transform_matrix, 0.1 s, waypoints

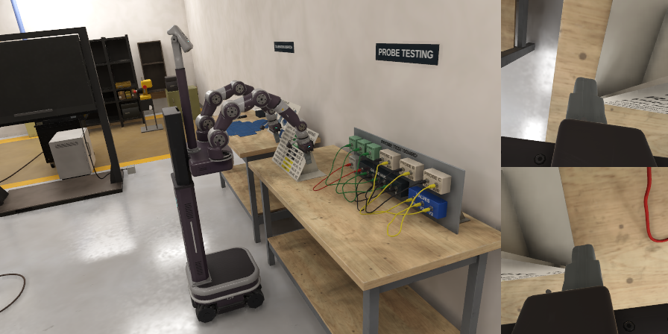R 550 -234 123, 18 1 -98, 2 -100 -1, 0. L 543 238 125, 18 0 -98, 1 -100 0, 0. Base. Camera -265 -2034 867, 24 90 -35, 95 -29 -10
right matrix: 0.983 0.022 0.180 0.550 0.020 -1.000 0.013 -0.234 0.180 -0.010 -0.984 0.123; gripper: 0.000
left matrix: 0.984 0.012 0.178 0.543 0.012 -1.000 0.004 0.238 0.178 -0.002 -0.984 0.125; gripper: 0.000
base: 0.000 0.000 0.000

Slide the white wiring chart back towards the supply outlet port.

right matrix: 0.984 0.017 0.179 0.537 0.016 -1.000 0.003 -0.240 0.179 0.000 -0.984 0.183; gripper: 0.010
left matrix: 0.984 0.009 0.179 0.533 0.009 -1.000 -0.001 0.241 0.179 0.002 -0.984 0.185; gripper: 0.010
